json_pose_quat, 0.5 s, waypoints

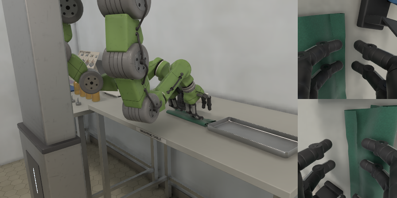R 553 -68 925, 56 0 -83, -83 7 -55, 42, tips 18 -29 147, 18 28 147, -18 28 147, -18 -28 147. L 565 66 923, 57 0 -82, 82 -7 57, 16, tips 18 17 147, 18 -15 146, -18 -14 146, -18 15 146. Base. Camera -350 -847 1321, 59 76 -27, 78 -62 -4
{"right": {"position": [0.553, -0.068, 0.925], "rotation": [0.212, -0.651, 0.701, -0.199], "gripper": 0.042, "thumb": [0.018, -0.029, 0.147], "index": [0.018, 0.028, 0.147], "middle": [-0.018, 0.028, 0.147], "ring": [-0.018, -0.028, 0.147]}, "left": {"position": [0.565, 0.066, 0.923], "rotation": [0.204, 0.697, 0.652, 0.219], "gripper": 0.016, "thumb": [0.018, 0.017, 0.147], "index": [0.018, -0.015, 0.146], "middle": [-0.018, -0.014, 0.146], "ring": [-0.018, 0.015, 0.146]}, "base": [0.000, 0.000, 0.000]}

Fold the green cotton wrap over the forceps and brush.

{"right": {"position": [0.516, -0.065, 0.919], "rotation": [0.004, -0.699, 0.715, -0.002], "gripper": 0.049, "thumb": [0.018, -0.033, 0.146], "index": [0.018, 0.033, 0.147], "middle": [-0.018, 0.033, 0.147], "ring": [-0.018, -0.033, 0.147]}, "left": {"position": [0.513, 0.072, 0.944], "rotation": [0.035, 0.712, 0.700, 0.034], "gripper": 0.021, "thumb": [0.018, 0.018, 0.147], "index": [0.018, -0.019, 0.146], "middle": [-0.018, -0.018, 0.147], "ring": [-0.018, 0.018, 0.146]}}
